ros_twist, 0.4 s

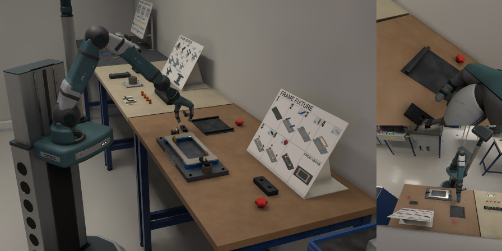R 327 481 55, -10 10 -99, 67 74 0, 21, tips 15 21 124, 15 72 126, 6 43 74. Base. Camera 1358 -1151 807, -49 79 -38, 85 52 0

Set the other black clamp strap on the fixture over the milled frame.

twist: {linear: {x: -0.005, y: 0.000, z: -0.029}, angular: {x: 0.00, y: 0.00, z: 0.00}}
gripper: {position: 0.022}
thumb: {thumb_x: 0.000, thumb_y: 0.000, thumb_z: 0.000}
index: {index_x: 0.000, index_y: 0.000, index_z: 0.000}
middle: {middle_x: 0.000, middle_y: 0.000, middle_z: 0.000}
cmd_vel: {linear: {x: 0.000, y: 0.000}, angular: {z: 0.000}}
